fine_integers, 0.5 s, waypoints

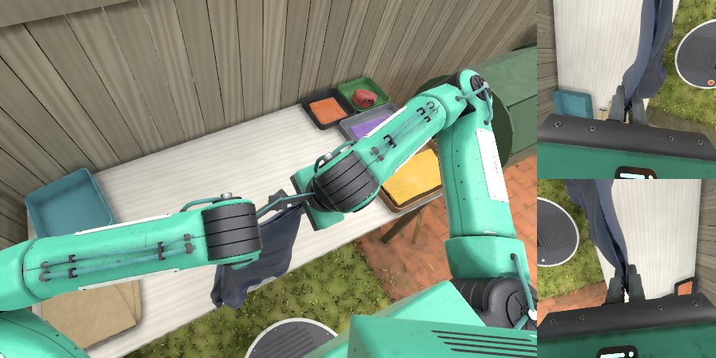R 395 -79 515, 34 7 -94, 94 0 34, 7. L 399 71 514, 35 -7 -93, -94 0 -35, 7. Base. Camera 180 113 1067, 47 -25 -85, -44 -90 2
39459,-7915,51523,20503,20684,4417,679,39890,7073,51445,-20453,20634,-4452,707,0,0,0

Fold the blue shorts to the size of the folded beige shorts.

39519,-7940,51774,20515,20696,4382,720,39884,7099,51631,-20462,20650,-4436,761,-21,16,-2
